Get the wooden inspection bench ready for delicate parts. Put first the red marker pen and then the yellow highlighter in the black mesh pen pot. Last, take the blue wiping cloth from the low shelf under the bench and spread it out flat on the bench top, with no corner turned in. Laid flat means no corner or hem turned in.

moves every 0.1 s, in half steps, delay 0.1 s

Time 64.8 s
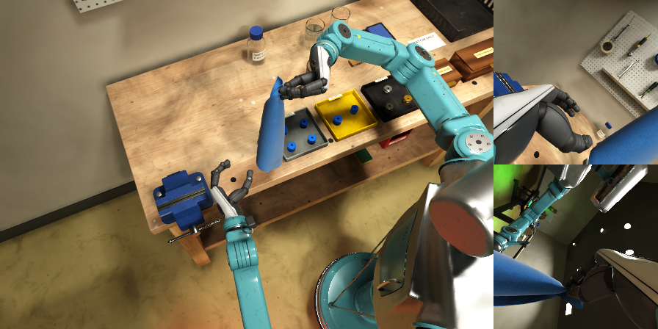C563 R512652368410502457539463416000t512539625i521547624m504549625e606691421 L484705348542507591591497459050t515486624i521421625m504420626e509709226

hold
hold
hold
hold
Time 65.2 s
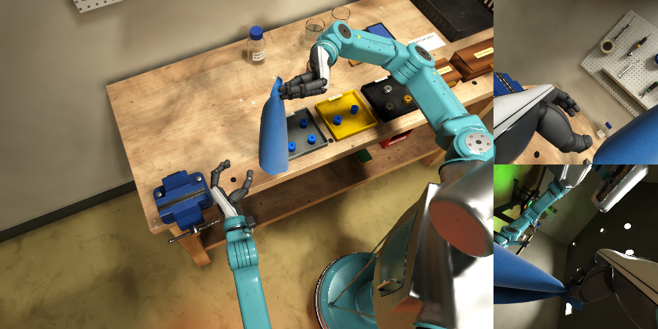C563 R512652368410502457539463416000t512539625i521547624m503548625e606691421 L484705348542507591591497459050t515486624i521421625m504420626e509709226

hold
hold
hold
hold
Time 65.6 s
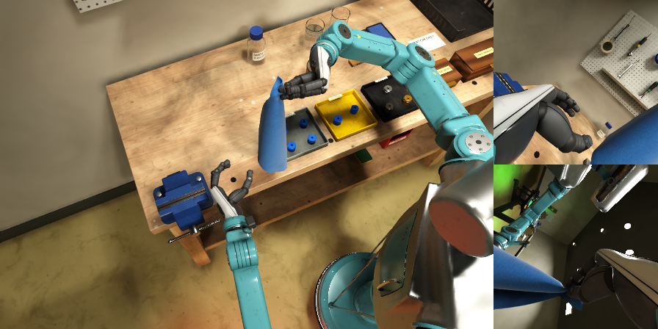C563 R512652368410502457539463416000t512539625i521547624m503548625e606691421 L484705348542507591591497459050t515486624i521421625m504420626e509709226

hold
hold
hold
hold
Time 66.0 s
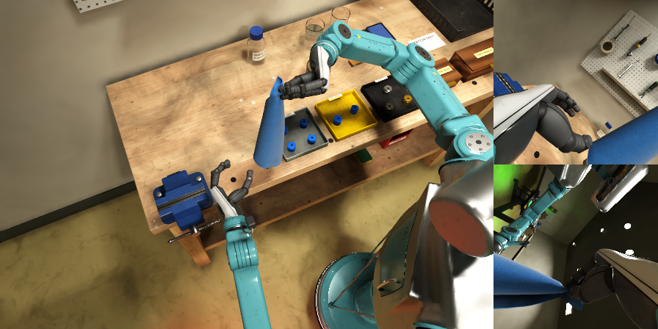C563 R512652368410502457539463416000t512539625i521547624m503548625e606691421 L484705348542507591591497459050t515486624i521421625m504420626e509709226

hold
hold
hold
hold
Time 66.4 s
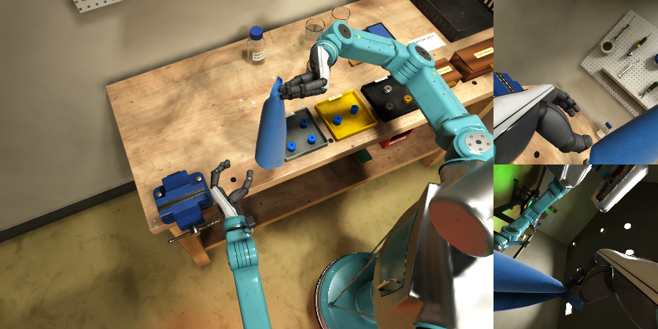C563 R512652368410502457539463416000t512539625i521547624m503548625e606691421 L484705348542507591591497459050t515486624i521421625m504420626e509709226

hold
hold
hold
hold
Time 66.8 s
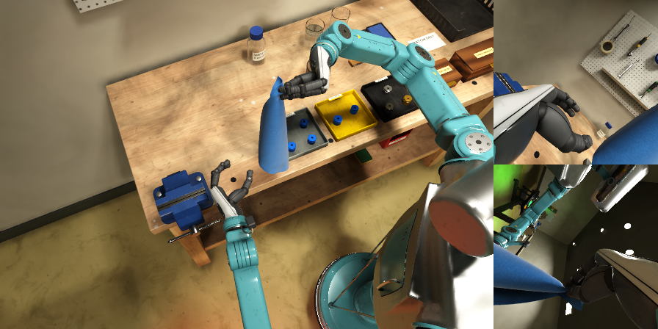C563 R512652368410502457539463416000t512539625i521547624m503548625e606691421 L484705348542507591591497459050t515486624i521421625m504420626e509709226

hold
hold
hold
hold
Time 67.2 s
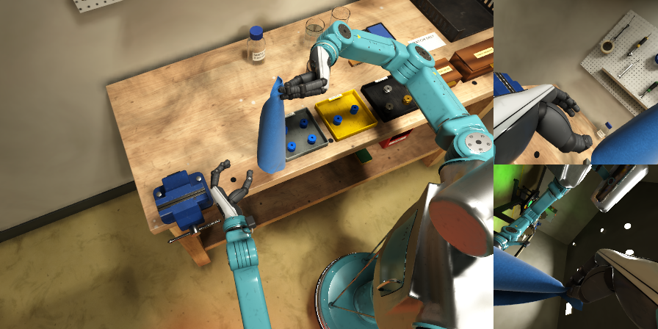C563 R512652368410502457539463416000t512539625i521547624m503548625e606691421 L484705348542507591591497459050t515486624i521421625m504420626e509709226

hold
hold
hold
hold
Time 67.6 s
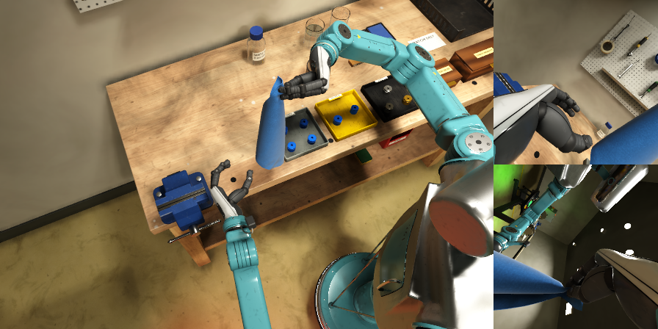C563 R512652368410502457539463416000t512539624i521547624m503548625e606691421 L484705348542507591591497459050t515486624i521421625m504420626e509709226

hold
hold
hold
hold
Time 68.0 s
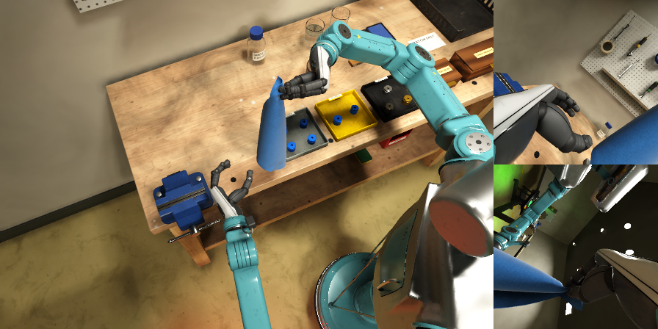C563 R512652368410502457539463416000t512539624i521547624m503548625e606691421 L484705348542507591591497459050t515486624i521421625m504420626e509709226

hold
hold
hold
hold
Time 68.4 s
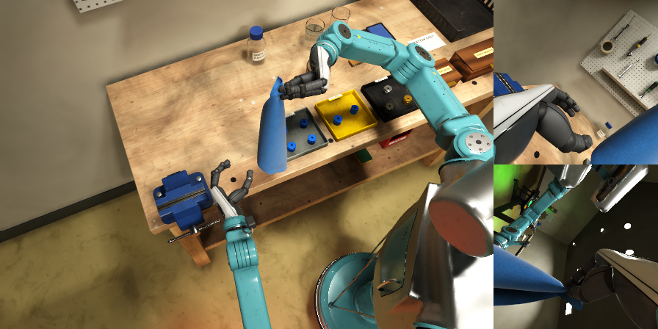C563 R512652368410502457539463416000t512539624i521547624m503548625e606691421 L484705348542507591591497459050t515486624i521421625m504420626e509709226

hold
hold
hold
hold
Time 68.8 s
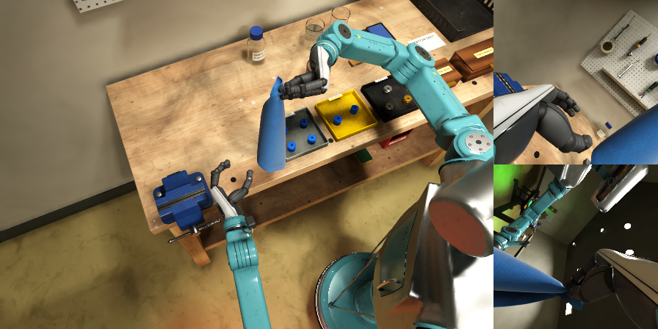C563 R512652368410502457539463416000t512539624i521547624m503548625e606691421 L484705348542507591591497459050t515486624i521421625m504420626e509709226

hold
hold
hold
hold
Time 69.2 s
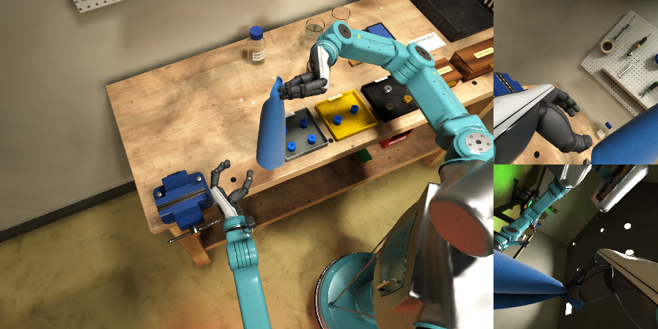C563 R512652368410502457539463416000t512539624i521547624m503548625e606691421 L484705348542507591591497459050t515486624i521421625m504420626e509709226

hold
hold
hold
hold
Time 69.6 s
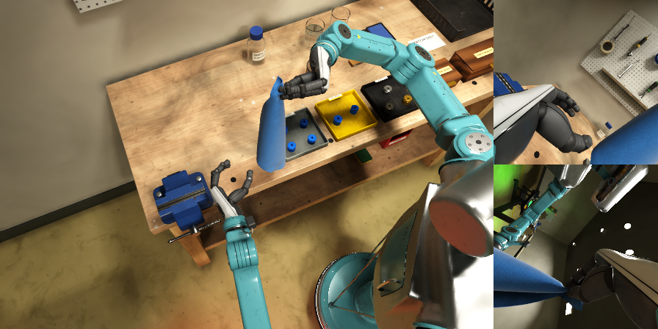C563 R512652368410502457539463416000t512539624i521547624m503548625e606691421 L484705348542507591591497459050t515486624i521421625m504420626e509709226

hold
hold
hold
hold
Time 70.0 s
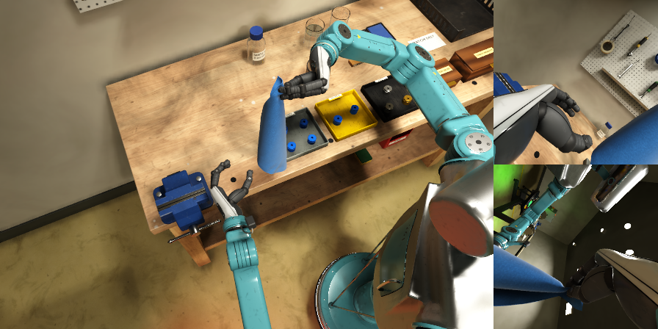C563 R512652368410502457539463416000t512539624i521547624m503548625e606691421 L484705348542507591591497459050t515486624i521421625m504420626e509709226

hold
hold
hold
hold
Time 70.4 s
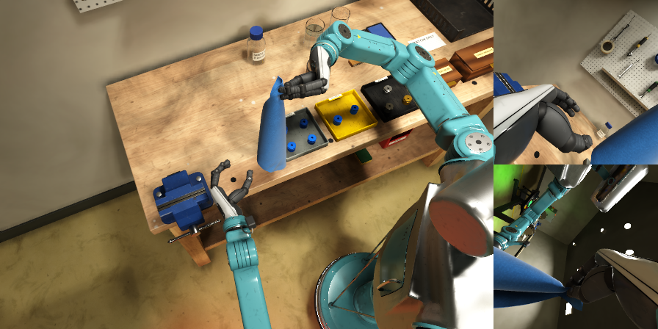C563 R512652368410502457539463416000t512539624i521547624m503548625e606691421 L484705348542507591591497459050t515486624i521421625m504420626e509709226

hold
hold
hold
hold
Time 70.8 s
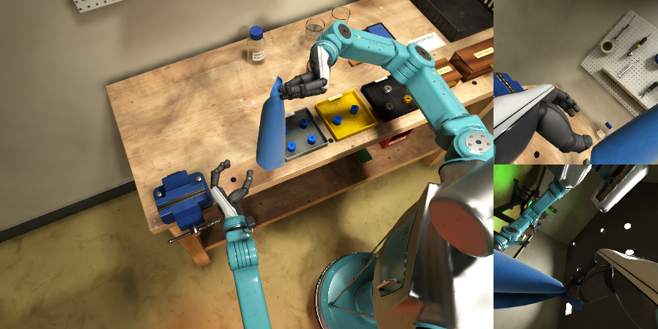C563 R512652368410502457539463416000t512539624i521547624m503548625e606691421 L484705348542507591591497459050t515486624i521421625m504420626e509709226

hold
hold
hold
hold
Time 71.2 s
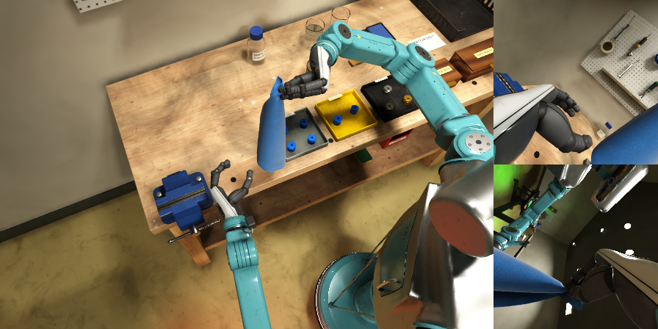C563 R512652368410502457539463416000t512539624i521547624m503548625e606691421 L484705348542507591591497459050t515486624i521421625m504420626e509709226

hold
hold
hold
hold
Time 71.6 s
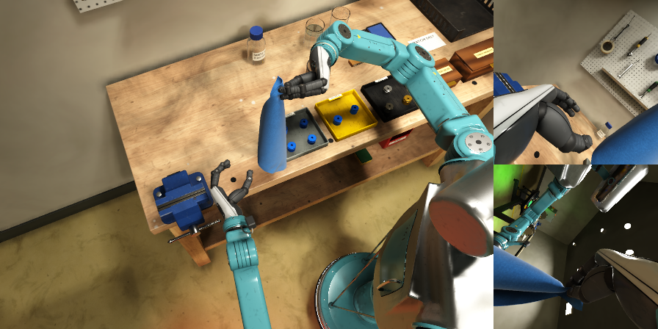C563 R512652368410502457539463416000t512539624i521547624m503548625e606691421 L484705348542507591591497459050t515486624i521421625m504420626e509709226

hold
hold
hold
hold
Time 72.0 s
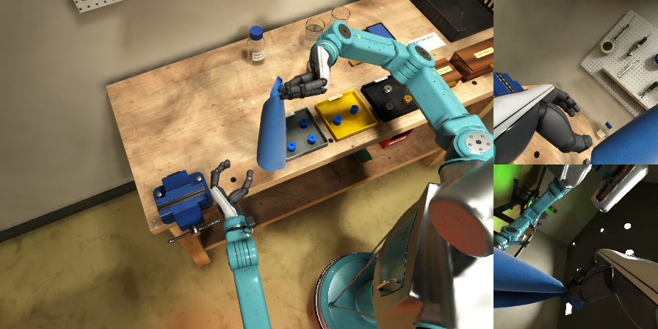C563 R512652368410502457539463416000t512539624i521547624m503548625e606691421 L484705348542507591591497459050t515486624i521421625m504420626e509709226

hold
hold
hold
R497500504510502501500
R495498507521506505500
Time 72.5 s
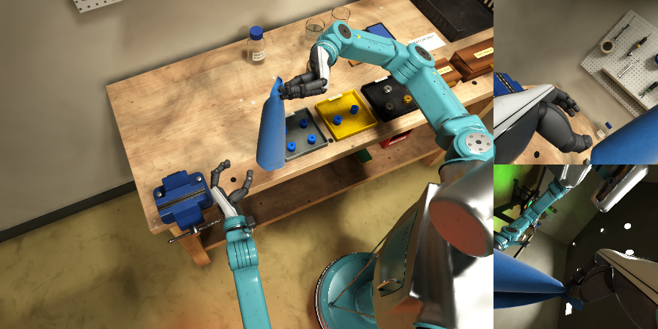C563 R512652368410502457539463416000t512539624i521547624m503548625e606691421 L484705348542507591591497459050t515486624i521421625m504420626e509709226

R494498510530508504500
R494498510534508504500
R494498510535508506500
R492498511535510506500
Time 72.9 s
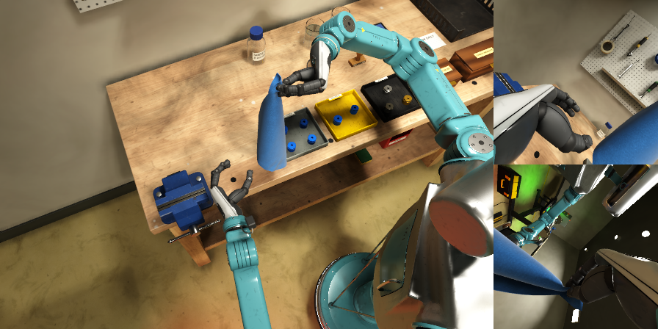C563 R511652370408508462536482408000t512539624i521547624m502548625e606685421 L484705348542507591591497459050t515486624i521421625m504420626e509709226

R492500511536510503500
R494498510536510503500
R494498510535510506500
R492500511535508506500
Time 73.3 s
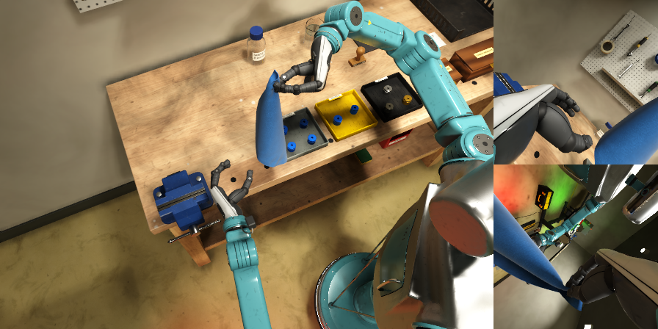C563 R509652373405513472529509405000t512539624i521547624m502548625e605679420 L484705348542507591591497459050t515486624i521421625m504420626e509709226

R492500511536508503500
R492500511536510503500 L500500500
R494498510535510506500
R494498510535510506500
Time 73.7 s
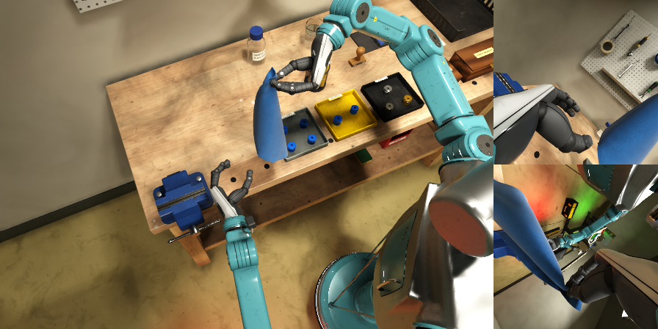C563 R508652376403516482522535409000t511539624i521547624m502549625e604673419 L484705348542507591591497459050t515486624i521421625m504420626e509709226

R494500510537510505500
R492500511537508505500
R492500511534508504500
R492500511534510504500
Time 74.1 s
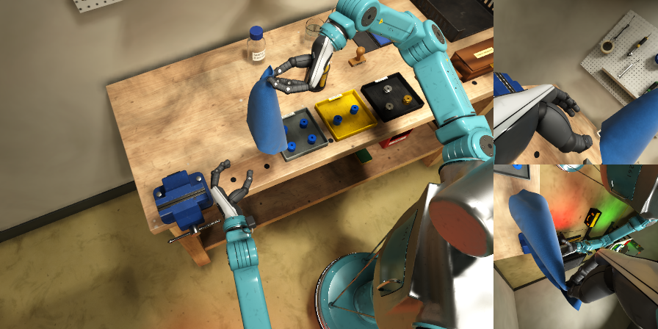C563 R506652379401515493515559421000t511540624i521547624m502549625e603668418 L484705348542507591591497459050t515486624i521421625m504420626e509709226

R493502508535510506500
R493502508537510505500
R492500511536510503500
R492500511535508506500e500476491
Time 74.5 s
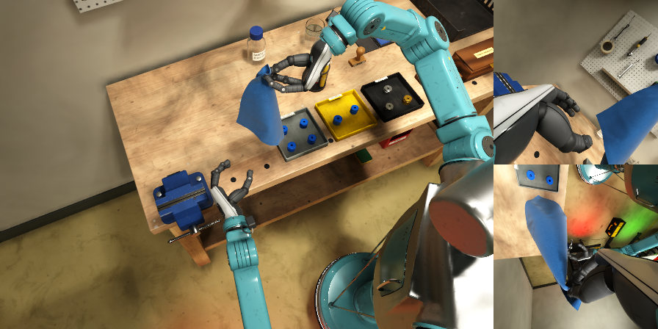C563 R504652381401512504507578438000t511540624i521547624m502549625e603664416 L484705348542507591591497459050t515486624i521421625m504420626e509709226

R492502511535508506500
R492502511535510506500
R492502511534510504500
R494500510534510504500
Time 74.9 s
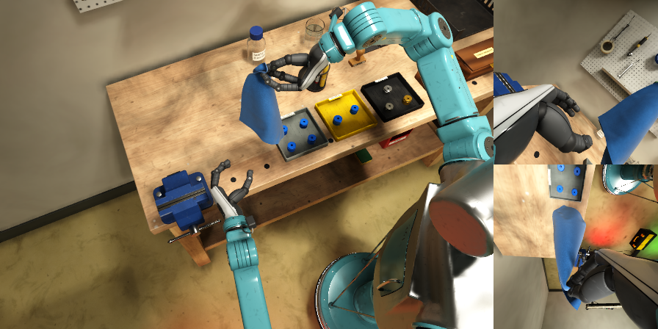C563 R503652384401506513500592461000t511540624i521547624m502549625e602660415 L484705348542507591591497459050t515486624i521421625m504420626e509709226

R495500507527508503500
R497502506520504503500
R497500504512502500500
R498500501504502500500
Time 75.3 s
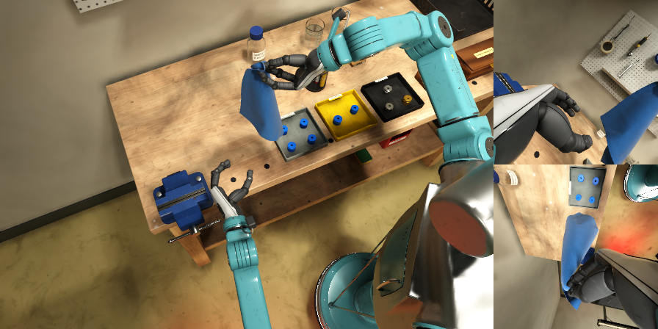C563 R502652386402500519496598481000t511540624i521547624m502549625e601658413 L484705348542507591591497459050t515486624i521421625m504420626e509709226

hold
hold
hold
hold
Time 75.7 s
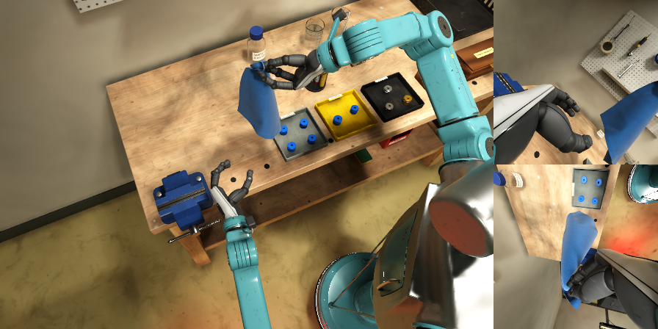C563 R501652386402500520496598483000t511540624i521547624m502549625e601657413 L484705348542507591591497459050t515486624i521421625m504420626e509709226

hold
hold
hold
hold
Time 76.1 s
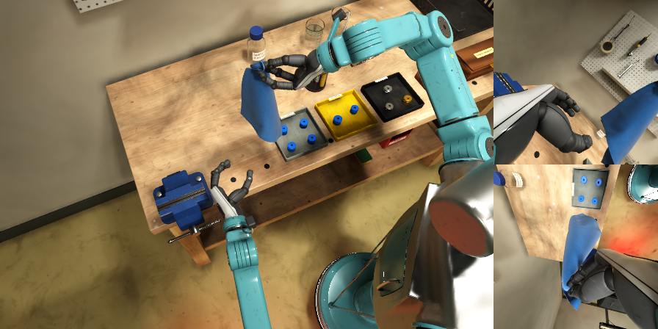C563 R501652386402500520496598483000t511540624i521547624m502549625e601657413 L484705348542507591591497459050t515486624i521421625m504420626e509709226

hold
hold
hold
hold
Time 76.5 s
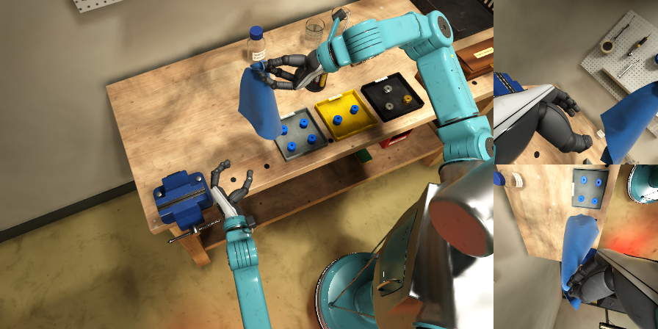C563 R501652386402500520496598483000t511540624i521547624m502549625e601657413 L484705348542507591591497459050t515486624i521421625m504420626e509709226

hold
hold
hold
hold
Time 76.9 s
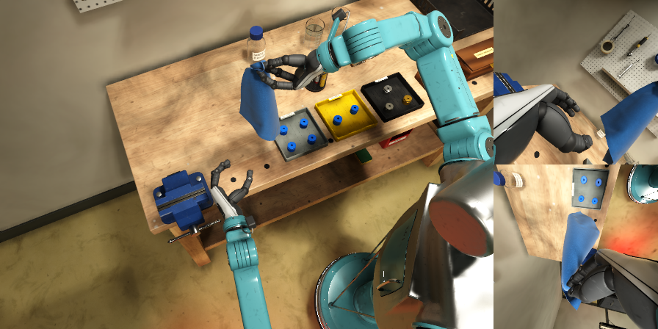C563 R501652386402500520496598483000t511540624i521547624m502549625e601657413 L484705348542507591591497459050t515486624i521421625m504420626e509709226

hold
hold
hold
hold
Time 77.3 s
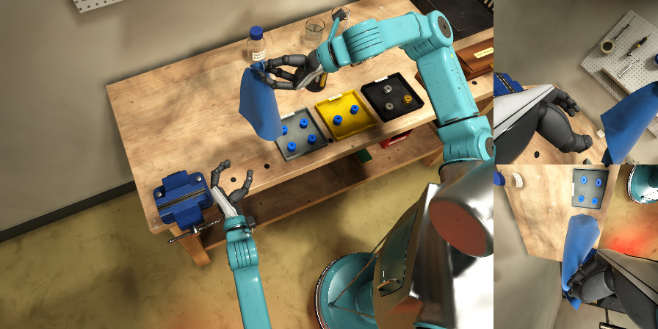C563 R501652386402500520496598483000t511540624i521547624m502549625e601657413 L484705348542507591591497459050t515486624i521421625m504420626e509709226

R502498499500498500500 Lt500499500m500501499
R510492497500488500500 L505498502500502500500t500498500i500501500
R518484495500478500500 L512496500t501489499i500506499m500504499
R526478493500470500500 L514496501503504501500t500498500i500502500m500502500
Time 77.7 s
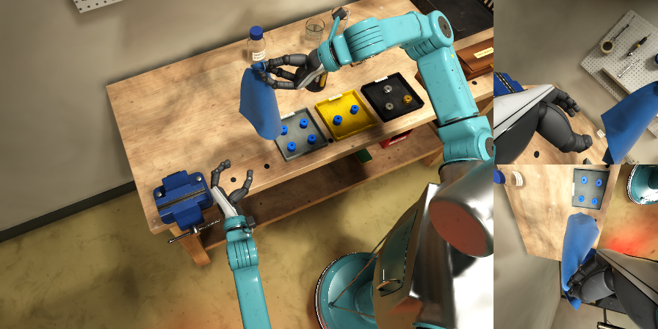C563 R502652386401500516497598483000t511541624i521547624m502550625e602658414 L484705348542507590591497458049t515485624i521421625m504421625e509709226

R528476489500464500500 L516496500504504498500t500493500i500504500m500502500
R528478489500462500500 L515494499502504499500t501483497i500511498m500506499
R527482492500462500500 L518494499502504499500t500499500i500502500m500501500
R527486492500462500500 L518494499504504498500t500507501i500496501
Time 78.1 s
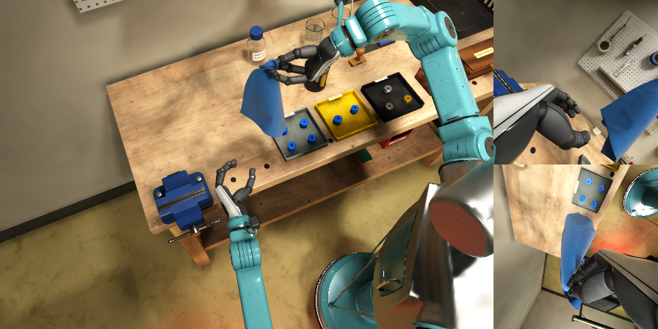C563 R508647383400500491502598482000t511541624i521547624m502550626e606660416 L488704348544505589590497456033t515475623i521428625m504425625e509709225

R526488490501462502500 L518496499504504498500m500498501
R526492493500462500500 L516496500502504499500
R526496493500462500500 L516494500502504499500
R525500491500462500500 L516494500502504499500
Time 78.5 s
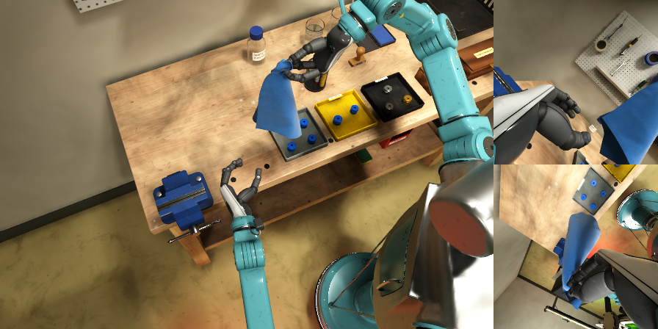C563 R514644380407500463506598484000t511541624i522547625m502550626e608664418 L492703348547503588588497453041t515481624i521425626m504425625e509710225

R525502491500462500500 L515494499504504498500
R521504493500462500500e498506501 L515496499504504498500
R521506493500462500500 L515496499502504499500
R521508493500462500500 L516496500502504499500
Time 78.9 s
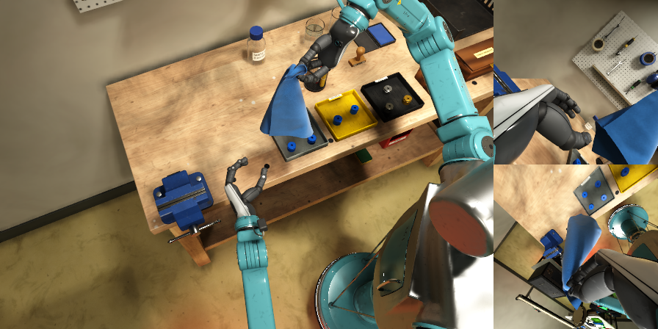C563 R520645377421500438511598486000t511541624i522547625m502550626e608666419 L495702347550500587587497450042t515481624i521425626m504425625e509709224

R519510494500462500500 L516494500502504499500
R518512495501462502500 L516496500502504499500
R519514494501462502500 L513496499504504498500
R519514494500462500500 L513496499
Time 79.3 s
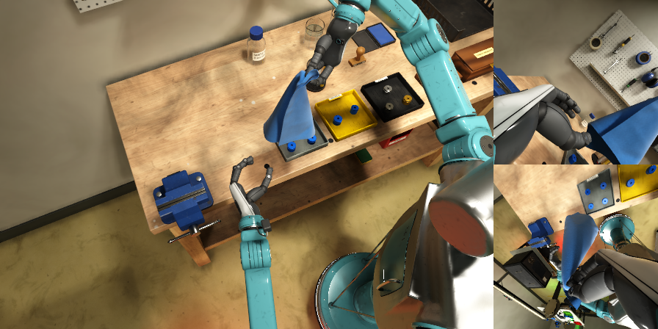C563 R525647375442500419514598490000t511541624i522547625m502551626e604668418 L499700347552499585585497448042t515481624i521425626m504425625e509709224

R517512493500464500500 L513494499502502499500
R511510494500470500500 L512496500502502499500
R509508495500478500500 L509496500502502499500
R505506497500488500500
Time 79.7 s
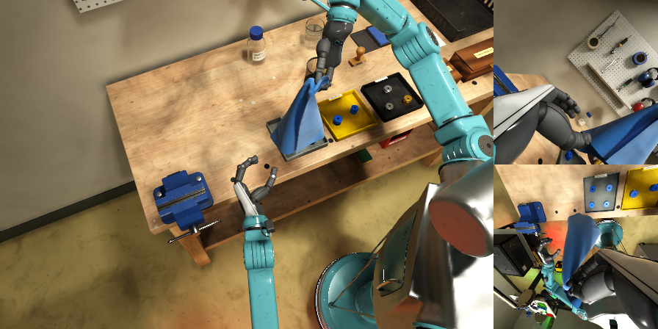C563 R530649373465500406516599494000t511542624i522547625m502551626e599669417 L501699347553497584584497446042t515481624i521425626m504425625e510711224

R502502499
hold
hold
hold
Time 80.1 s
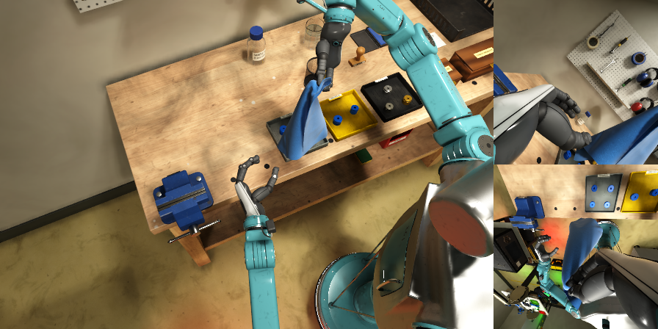C563 R531650373470500405516599494000t511542624i522547625m502551626e598669416 L502699347554497584584497446042t515481624i521425626m504425625e510711223

hold
hold
hold
hold
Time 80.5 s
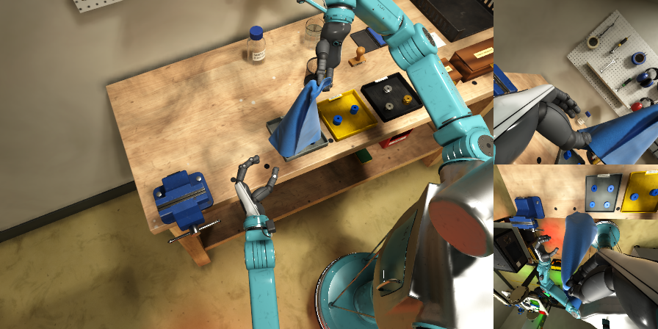C563 R531650373470500405516599494000t511542624i522547625m502551626e598669416 L502699347554497584584497446042t515481624i521425626m504425625e510711223

hold
hold
hold
hold
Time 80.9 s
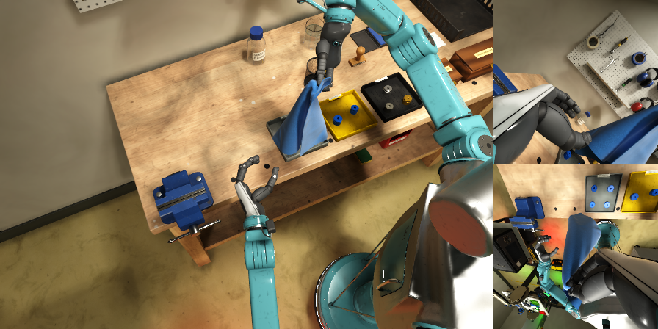C563 R531650373470500405516599494000t511542624i522547625m502551626e598669416 L502699347554497584584497446042t515481624i521425626m504425625e510711223

hold
hold
hold
hold
